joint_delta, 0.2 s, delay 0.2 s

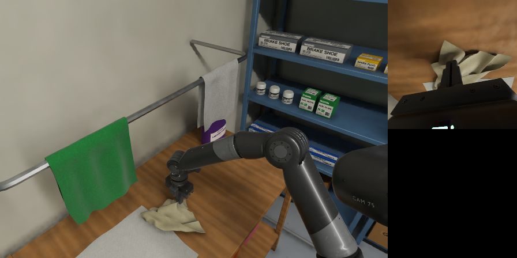R joints -22 41 32 91 -26 53 -77, 505 446 876, 3 4 -100, -64 -76 -5, 2. Camera -207 417 1760, 81 -5 -59, -7 -100 -2

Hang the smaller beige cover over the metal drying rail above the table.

R555378535586539466496498
